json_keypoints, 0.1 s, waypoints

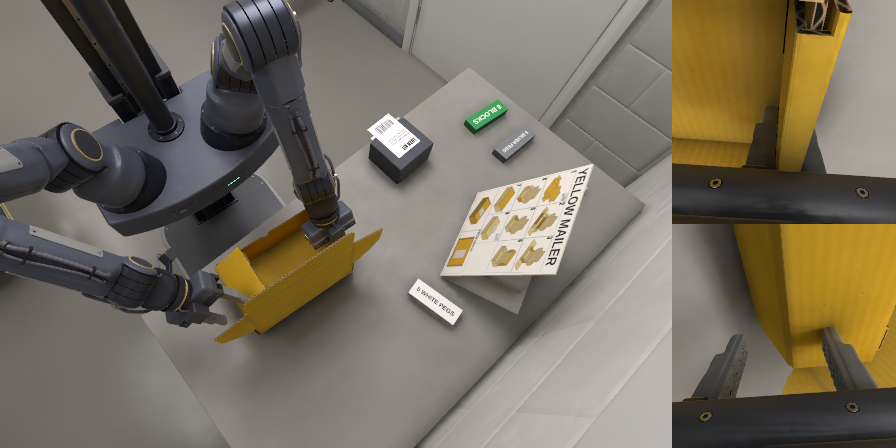R 462 -104 98, 38 45 -81, 3 87 49, 60. L 466 164 20, 36 -1 -93, 2 100 0, 9. Base. Camera 730 -33 964, -31 23 -92, 59 80 0
{"right": {"points": [416.1, -157.3, 194.6, 461.3, -138.8, 77.8, 463.3, -68.8, 117.4]}, "left": {"points": [422.7, 165.8, 131.9, 466.7, 179.1, 20.1, 466.1, 149.7, 20.3]}, "base": [0.0, 0.0, 0.000]}

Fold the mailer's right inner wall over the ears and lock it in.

{"right": {"points": [417.3, -125.9, 185.4, 462.4, -114.8, 68.1, 464.2, -44.8, 101.0]}, "left": {"points": [420.0, 166.2, 125.4, 466.3, 179.8, 14.6, 465.5, 151.1, 14.5]}, "base": [0.1, 0.0, 0.000]}
